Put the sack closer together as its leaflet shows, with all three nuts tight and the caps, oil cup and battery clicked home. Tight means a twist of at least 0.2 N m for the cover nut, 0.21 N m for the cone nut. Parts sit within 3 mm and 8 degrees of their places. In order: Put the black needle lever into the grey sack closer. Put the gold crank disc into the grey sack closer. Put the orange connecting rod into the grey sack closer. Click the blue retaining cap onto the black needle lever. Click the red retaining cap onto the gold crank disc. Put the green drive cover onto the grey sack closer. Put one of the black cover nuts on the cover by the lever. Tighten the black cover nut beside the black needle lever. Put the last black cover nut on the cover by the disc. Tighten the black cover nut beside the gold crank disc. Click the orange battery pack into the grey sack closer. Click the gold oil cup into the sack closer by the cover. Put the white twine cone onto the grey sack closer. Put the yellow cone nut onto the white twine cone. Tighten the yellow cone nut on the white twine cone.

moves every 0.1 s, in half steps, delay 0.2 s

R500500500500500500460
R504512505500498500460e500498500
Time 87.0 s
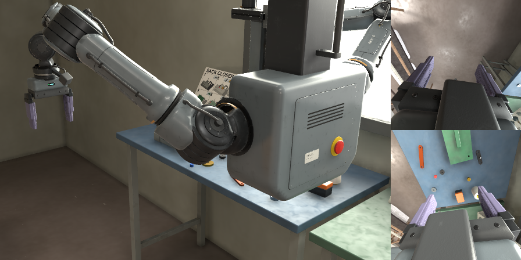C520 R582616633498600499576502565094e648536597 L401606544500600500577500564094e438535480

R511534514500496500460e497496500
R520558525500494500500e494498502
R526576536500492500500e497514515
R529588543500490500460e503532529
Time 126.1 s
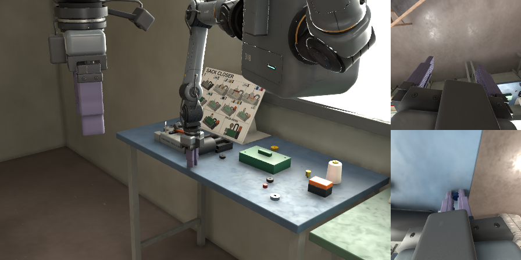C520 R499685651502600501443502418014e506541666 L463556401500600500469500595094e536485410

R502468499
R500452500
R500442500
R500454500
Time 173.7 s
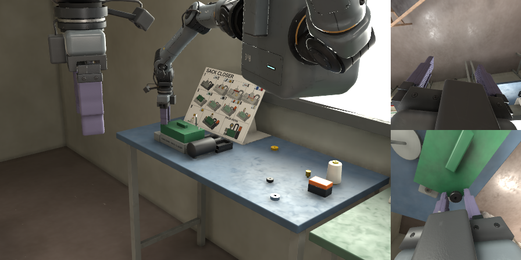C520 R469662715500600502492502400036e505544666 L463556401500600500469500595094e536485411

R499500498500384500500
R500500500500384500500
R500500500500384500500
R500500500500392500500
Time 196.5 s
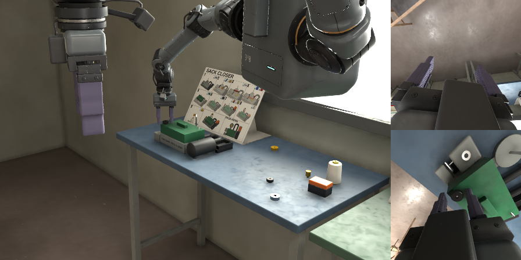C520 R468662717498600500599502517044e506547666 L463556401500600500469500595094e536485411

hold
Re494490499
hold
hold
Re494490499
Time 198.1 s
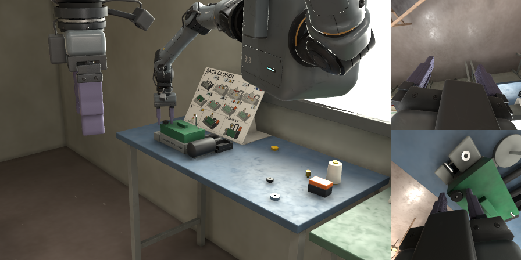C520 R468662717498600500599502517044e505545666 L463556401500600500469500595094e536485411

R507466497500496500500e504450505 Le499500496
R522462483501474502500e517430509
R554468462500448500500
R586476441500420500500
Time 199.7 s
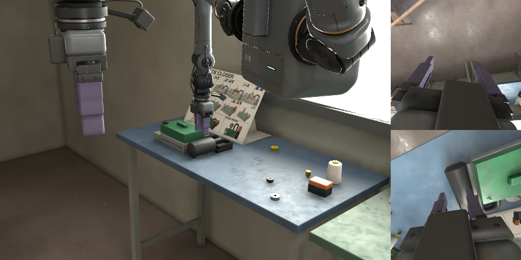C520 R507659676500600499442501582044e507514664 L463556401500600500469500595094e536485410

R554518449500408500500
R557518449500408500500
R557516449500408500500
R558516448500408500500
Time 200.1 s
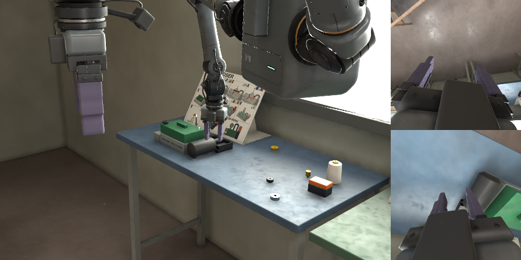C520 R520663664502600499403502525044e505519664 L463556401500600500469500595094e536485410

R558516448500406500500
R557518449500406500500
R555518451500408500500
R558518448500408500500
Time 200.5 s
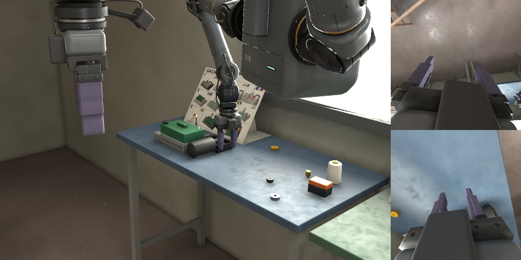C520 R533667652502600501410502456044e506526666 L463556401500600500469500595094e536485410

R558518448500406500500
R560520444500406500500
R562520443500408500500
R564520439500408500500
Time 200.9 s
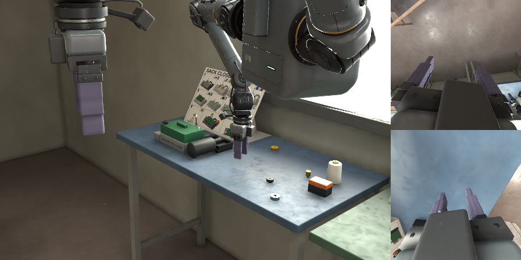C520 R547671641501600502460502408044e509538667 L463556401500600500469500595094e536485410

R565520438500406500500
R562520440500414500500
R560518444500426500500
R548514454500440500500
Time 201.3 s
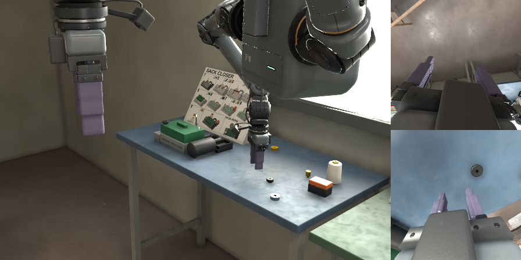C520 R561675628500600502528502404044e517553667 L463556401500600500469500595094e536485410

R537510466500456500500
R521506481500476500500
hold
R500502500500498500500
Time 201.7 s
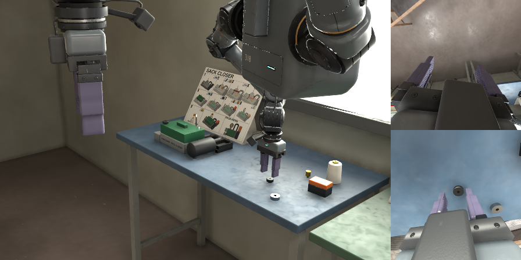C520 R571678619499600502563502423044e525566665 L463556401500600500469500595094e536485410

hold
hold
R499510498
R497524500
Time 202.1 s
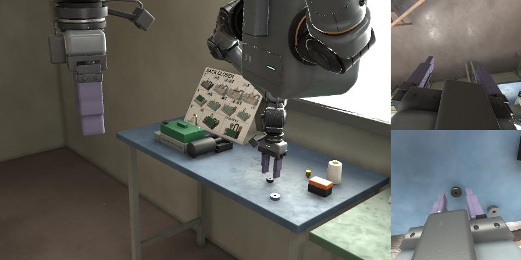C520 R571679619499600502565502424044e526567665 L463556401500600500469500595094e536485410

R496530498
R498526497499500498500
R500516500
hold
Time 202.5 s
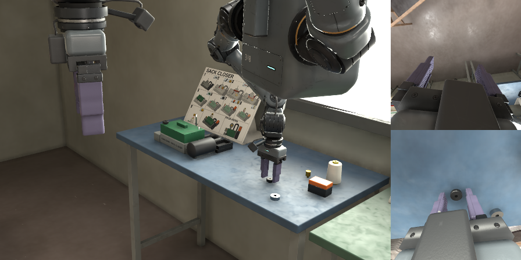C520 R570684619499600502565502424044e526569664 L463556401500600500469500595094e536485410

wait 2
R500500500500500500460
R500500500500500500460
R500500500500500500460
hold
R500500500500500500460
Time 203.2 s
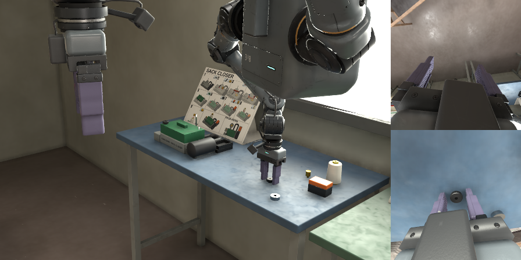C520 R570685619500600502565501424044e526570663 L463556401500600500469500595094e536485410

hold
hold
hold
R500492500
R500470500
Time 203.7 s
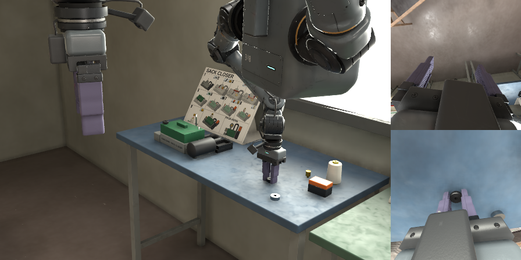C520 R570685619500600502565501424026e526570663 L463556401500600500469500595094e536485410

R503452500
R501442502
R502448499
R500474500
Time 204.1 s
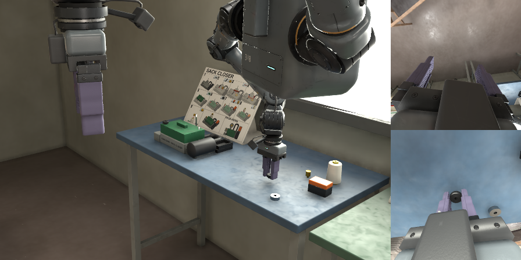C520 R571679619500600502565501424026e525567665 L463556401500600500469500595094e536485410

R500494500
hold
hold
R487496516500504500500
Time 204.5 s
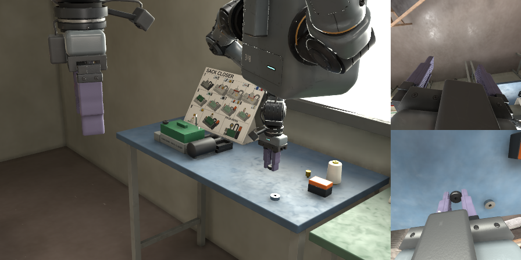C520 R571672619500600502565501424026e525563666 L463556401500600500469500595094e536485410

R469492535500506500500
R451488557498508501500
R441484573500512500500
R433482579500514500500
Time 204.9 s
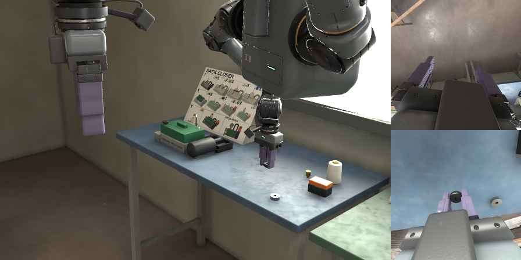C520 R566671624499600502562502422026e522559667 L463556401500600500469500595094e536485410

R428480580500516500500
R433480582499518498500
R431480583500518500500
R434480584500518500500
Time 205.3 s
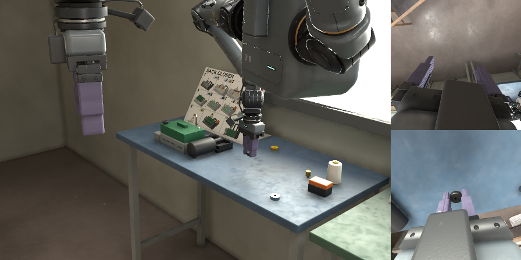C520 R552667641499600501553502415026e511541668 L463556401500600500469500595094e536485410

R434482584500518500500
R432484585500518500500
R431486583500518500500
R433484582500518500500
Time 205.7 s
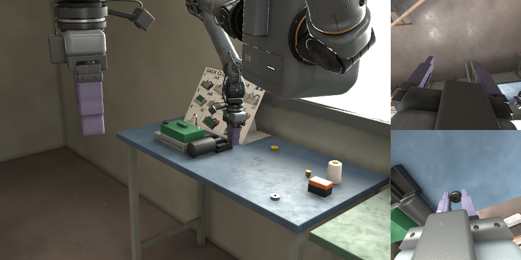C520 R537663660500600501541501409026e505526665 L463556401500600500469500595094e536485410

R433482582500518500500
R431482583500516500500
R432482585503514500500
R437486578503514500500
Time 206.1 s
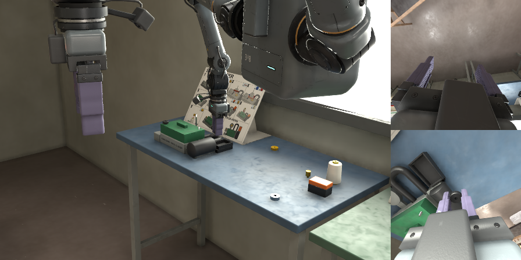C520 R523659678500600501528501404026e502519663 L463556401500600500469500595094e536485410

R444490568500512500500
R454494555500510500500
R464500542
R479508522500502500500
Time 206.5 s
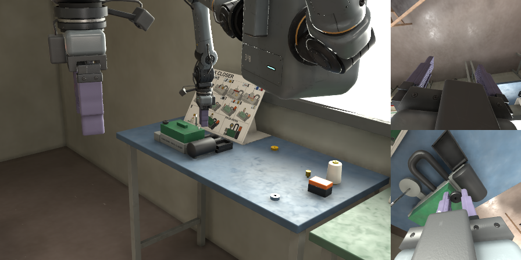C520 R510656695500600501518501402026e502517663 L463556401500600500469500595094e536485410

R494512505
R499510498
hold
R500502500
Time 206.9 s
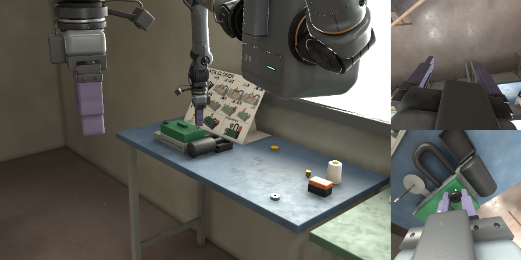C520 R506658699500600501516501401026e503520664 L463556401500600500469500595094e536485410

hold
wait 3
R500502500
R500506500
R500510500
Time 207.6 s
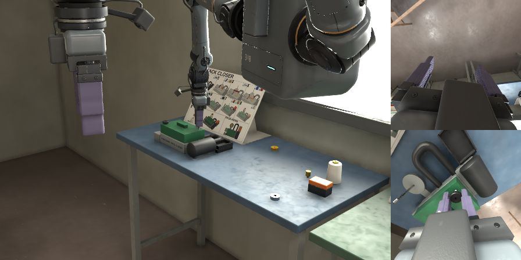C520 R506658699500600502516501401026e503521664 L463556401500600500469500595094e536485410

R500510500
R500510500
R500508500
R500506500
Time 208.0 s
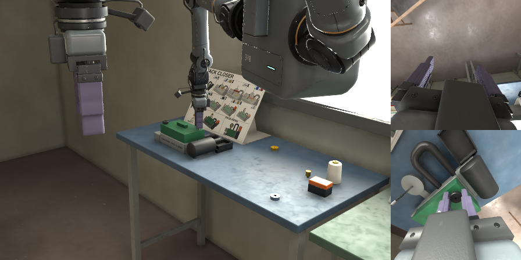C520 R506660699500600502516501401026e503522664 L463556401500600500469500595094e536485410

R500502500
R500502500
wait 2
R500502500500548500500
R500502500500594500500
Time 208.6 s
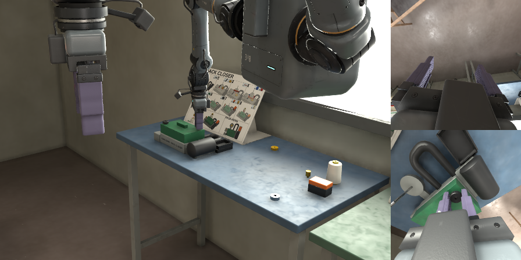C520 R506661699500600501516501401026e503523665 L463556401500600500469500595094e536485410

R500502500500608500500
R500502500500610500500
R500502500500612500500
R500502500500612500500
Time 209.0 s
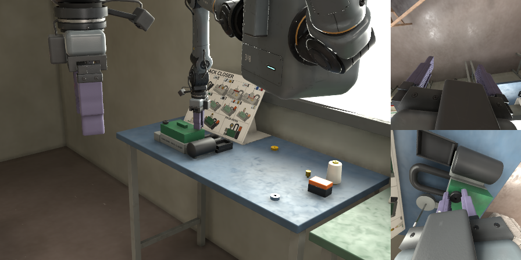C520 R505661698501600501453501412026e505523665 L463556401500600500469500595094e536485410

R500502500500612500500e517498505
R500502500500612500500e517498505
R499502498500612500500e514498504
R499500498500610500500e514498504
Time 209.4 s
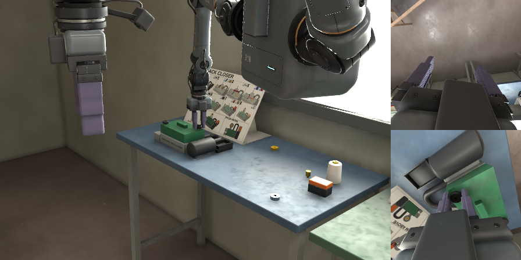C520 R504661698501600500403501477026e508522666 L463556401500600500469500595094e536485410

R499500498500610500500
R499500498500610500500
R499500498500610500500
R499500498500610500500
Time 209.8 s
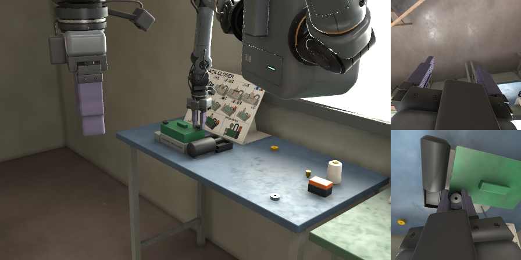C520 R503661698501600499418501557026e511522667 L463556401500600500469500595094e536485410

R500500500500610500500
R500500500500610500500
R500500500500610500500
R499500498500610500500
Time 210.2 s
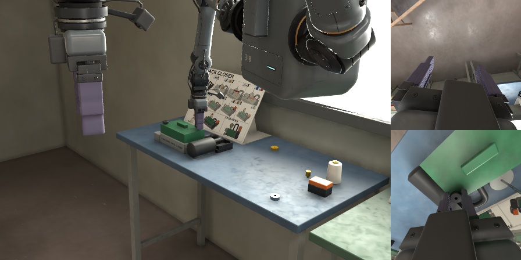C520 R503661699500600499487501599026e513522667 L463556401500600500469500595094e536485410

R499498498500610500500
R497498500498606501500
R498498501498582501500
R498498501500556500500
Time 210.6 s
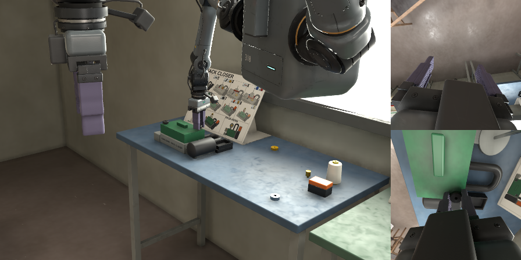C520 R504662700499600499565501576026e516522668 L463556401500600500469500595094e536485410

R498498501500546500500
R498498501498544501500
R498498501500542500500e528504506
R497496502500536500500e552508510
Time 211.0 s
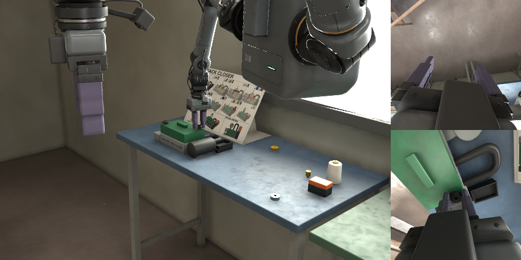C520 R505662700498600500591501541026e518522669 L463556401500600500469500595094e536485410

R497496502501530502500e564516510
R498496504501528502500e566522509
R500498503500526500500e566528506
R498498501500526500500e564530503
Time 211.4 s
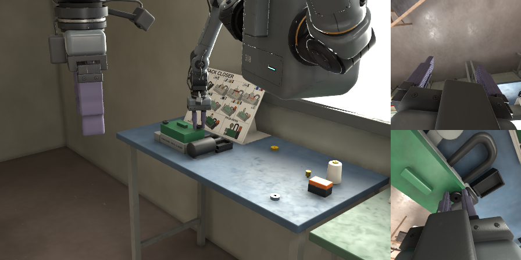C520 R505662700499600500599501515026e527525670 L463556401500600500469500595094e536485411

R500498503501528502500e562536501
R500498503501528502500e560542498
R498498501500526500500e555546495 Le498500501
R498498501498516501500e537536496
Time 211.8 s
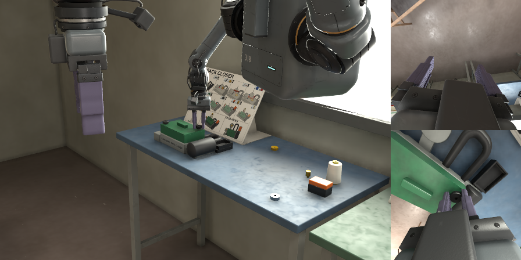C520 R505662700499600501600501494026e540532671 L463556401500600500469500595094e536485411

Re514514499
hold
hold
R500498500500500500515
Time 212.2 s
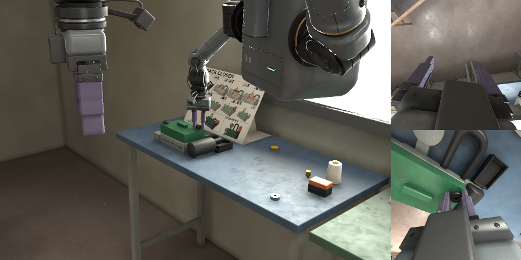C520 R505662700499600500599501484026e548539670 L463556401500600500469500595094e536485411

R498498501500500500510e507506497
Re515510496
R498498501501490502500e509504498
R500498500500450500500e496492501
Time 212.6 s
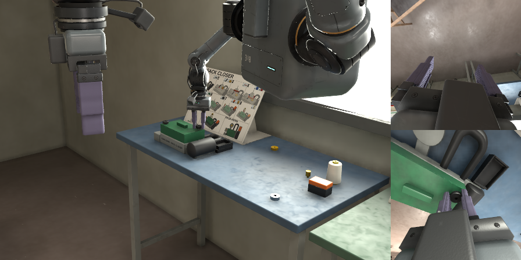C520 R505662700499600500599501484026e548539670 L463556401500600500469500595094e536485411

R502498499500408500500
R499500498500396500500e461460506
R500502500500398500500e460464504
R500502500500396500500
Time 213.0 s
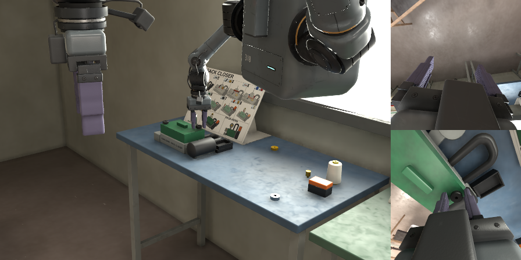C520 R504661700498600500595502530036e547537670 L463556401500600500469500595094e536485411

R500500500500390500500
R500498500500384500500
R500500500500384500500
R500500500500384500500
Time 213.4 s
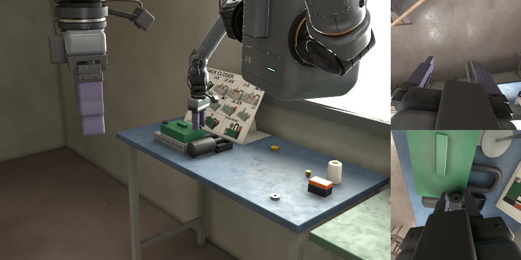C520 R503661700499600499543502590036e538530671 L463556401500600500469500595094e536485411

R500500500500382500500
R500500500500382500500e478488498
R500500500500384500500
R500500500500384500500
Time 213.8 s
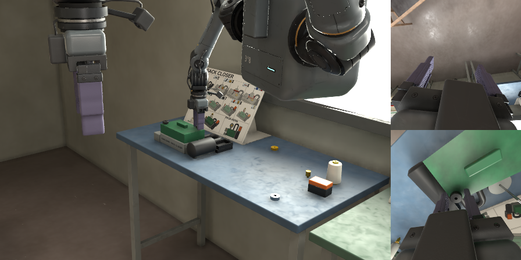C520 R503661699500600498456502590036e530526670 L463556401500600500469500595094e536485411

R501500502500382500500
R500500500500382500500
R500500500501384502500
R500500500501384502500
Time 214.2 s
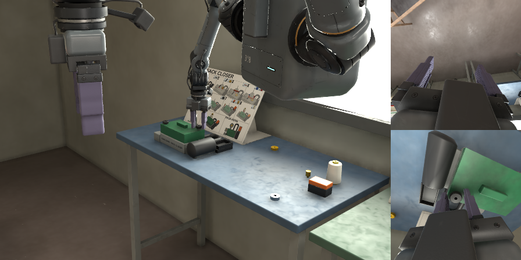C520 R504661698502600499403502522036e525524670 L463556401500600500469500595094e536485411

R500500500500384500500e485496497
R500500500500384500500e488498497
R500500500500382500500e485498497
R502500499500382500500e485498497
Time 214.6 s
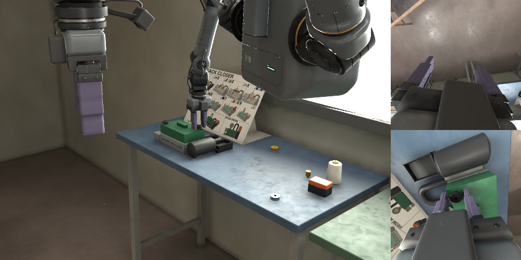C520 R505661698501600501421502439036e520523669 L463556401500600500469500595094e536485411

R499500498500382500500
R500500500500382500500
R500500500500384500500
R500500500500384500500
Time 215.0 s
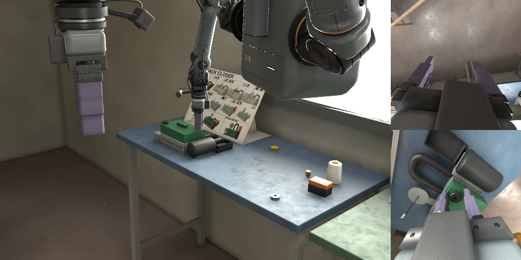C520 R506661698500600502499502400036e516522668 L463556401500600500469500595094e536485411

R498500501500382500500
R498500501500382500500
R500500500500382500500e493500498
R502500499500408500500
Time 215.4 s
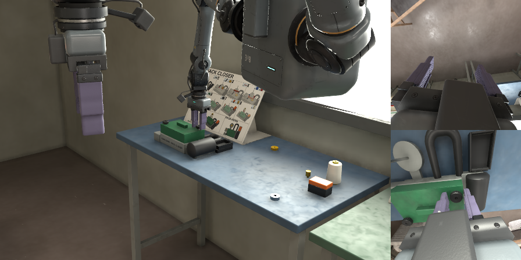C520 R505661700499600502577502436036e512522667 L463556401500600500469500595094e536485411

R500500500500450500500
R500500500500474500500
R500500500500480500500
R500500500500482500500
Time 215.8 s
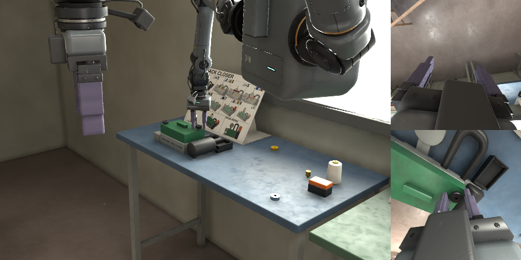C520 R505661700498600501599502488036e511522667 L463556401500600500469500595094e536485411

R500500500500482500500
R500500500500482500500
R500500500500482500500
R500500500500482500500
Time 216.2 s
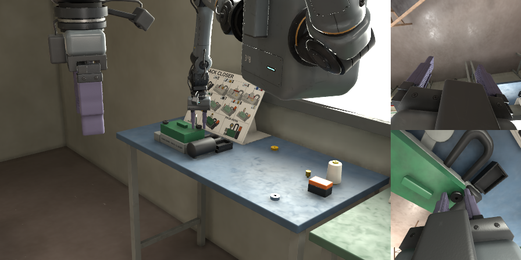C520 R505661700498600501600502503036e510522667 L463556401500600500469500595094e536485411

R500500500500480500500
R500500500500480500500e483500495
R500498500500482500500e466502489
R502500499500486500500e468506489
